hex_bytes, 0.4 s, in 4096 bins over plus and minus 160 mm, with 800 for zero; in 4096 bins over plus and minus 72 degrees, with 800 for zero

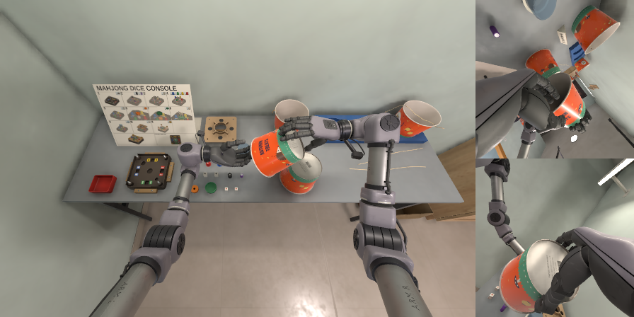R 184 502 323, -70 71 1, -71 -70 0, 96, tips 15 -18 119, 26 109 122, 5 110 123, -16 105 122, -40 102 103. L 31 554 348, 79 -61 0, -61 -79 0, 36, tips 15 -22 124, 23 -73 126, 5 -72 125, -13 -73 122, -34 -73 109. Base. Head 0 62. Camera 1596, 0 88 47, 100 0 0

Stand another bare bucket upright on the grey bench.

8008008007F680E7FA0008008008008008008008008008007F48097FD8008008007FC802998800800800A2E8017F48007FF81380080080C800801813800807812800800800800800800
